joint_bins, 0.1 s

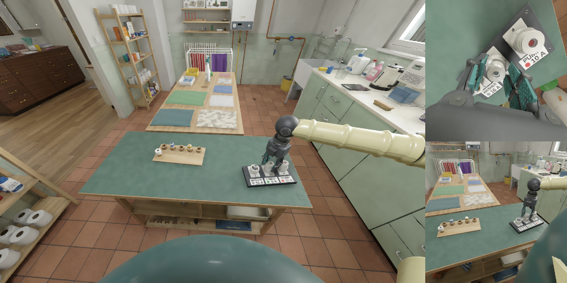R joints 99 62 76 125 -89 -83 115, 594 -256 82, 0 0 -100, -79 -61 0, 45. Torso joints 639. Camera 133 4 643, 73 5 -68, 6 -100 0

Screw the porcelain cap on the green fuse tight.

127 128 129 127 128 127 90 102 129
